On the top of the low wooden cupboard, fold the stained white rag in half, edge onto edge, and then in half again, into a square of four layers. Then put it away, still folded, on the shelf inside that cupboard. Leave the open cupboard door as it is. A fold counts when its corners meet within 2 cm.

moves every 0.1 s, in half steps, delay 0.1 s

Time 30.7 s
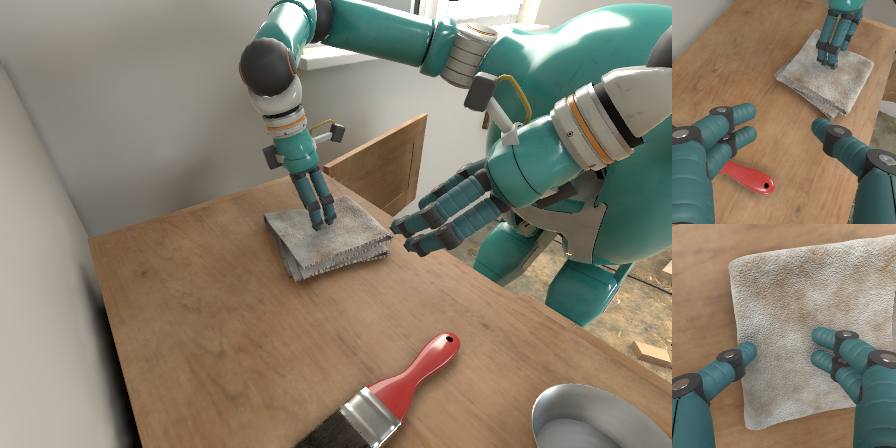C535 R492583376523597501539492408048t500467645i512532646m488532647e489517449 L522554327439571535550500587049t500533645i512468647m488468647e621523268

hold
R500502500
R500506500
R500508500
R500508500
R500506500
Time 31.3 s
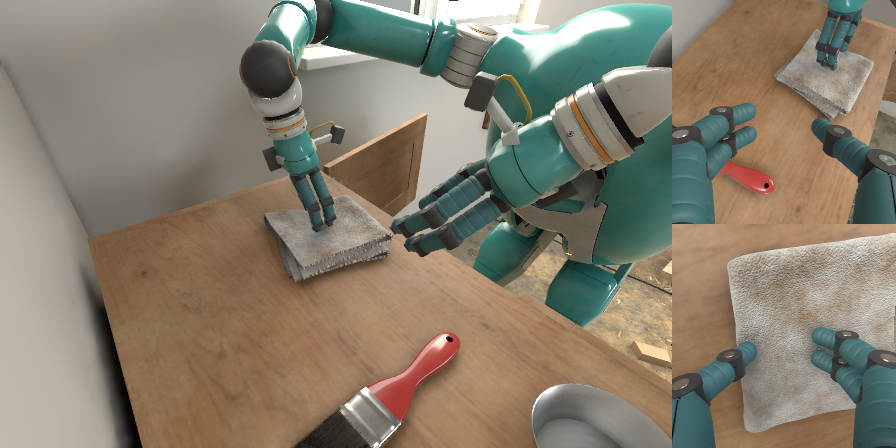C535 R492584376523597501539492408048t500467645i512532646m488532647e489518449 L522554327439571535550500587049t500533645i512468647m488468647e621523268

R500506500
hold
hold
hold
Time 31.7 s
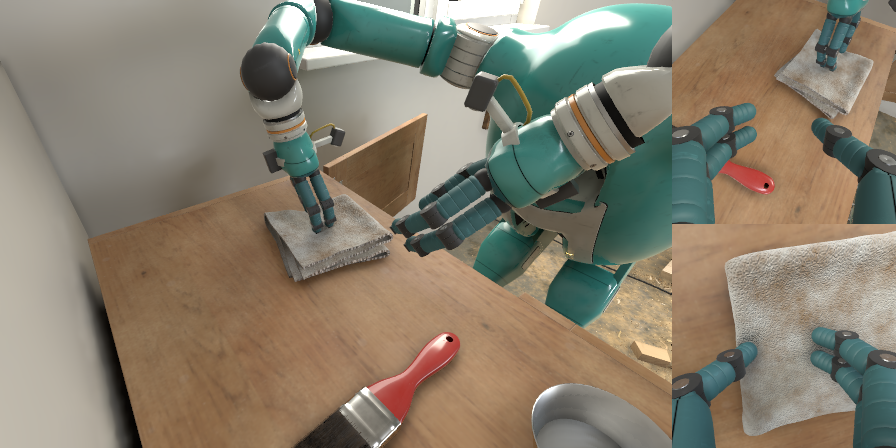C535 R492585376523597501539492408048t500467645i512532646m488532646e489518449 L522554327439571535550500587049t500533645i512468647m488468647e621523268

hold
Rt500504500i500495500m500495500
R500504500
R500506500t500504500
Rt500505500i500496500m500495500
Ri500496500m500495500
R499506502t500504500i500495500
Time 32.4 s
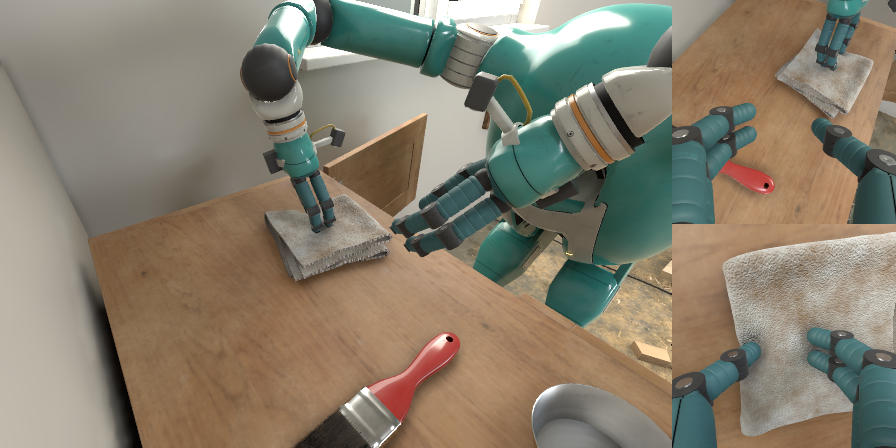C535 R492585376523597501539492408040t500471645i512528646m488528647e489518449 L522554327439571535550500587049t500533645i512468647m488468647e621523268

Rt500504500m500495500
R499506502t500504500i500495500m500495500
R500506500500500500500t500504500i500495500m500495500
Rt500504500i500495500m500495500
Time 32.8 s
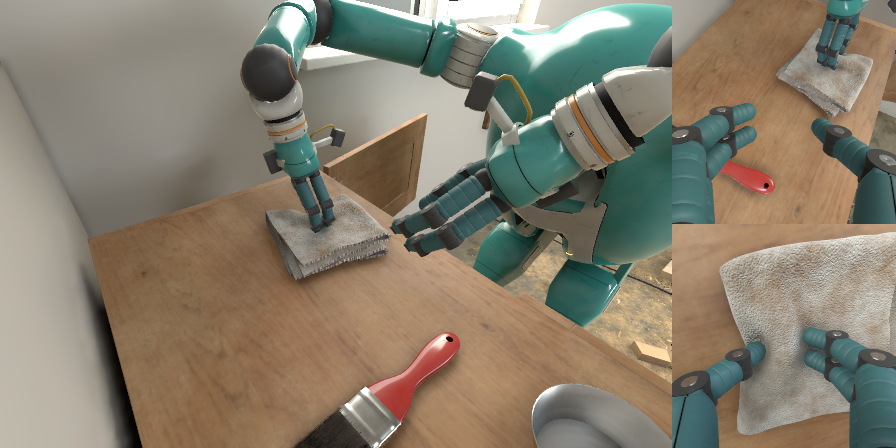C535 R492585376523597501539492408032t500475645i512524647m488525647e489518449 L522554327439571535550500587049t500533645i512468647m488468647e621523268

R499506502t500504500i500495500m500495500
Rt500504500i500495500m500495500
R499508502t500504500i500494500m500494500
Rt500505500i500494500
